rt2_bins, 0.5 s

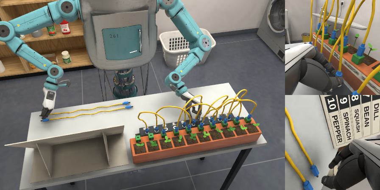R 355 -447 52, 3 -57 -82, 100 2 3, 12, tips 15 28 124, 15 66 126, 7 43 74. L 545 272 54, 75 -18 -63, -27 -96 -5, 1, tips 19 -35 124, 16 -57 126, 7 -46 62. Base. Camera 1202 -108 987, -68 13 -72, 20 98 -1

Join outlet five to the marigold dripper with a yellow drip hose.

0 128 128 128 128 128 128 225 128 128 128 128 128 128 128 128 128 127 129 124 128 128 128 255 128 121 123 129 135 122 128 128 128 128 128 128
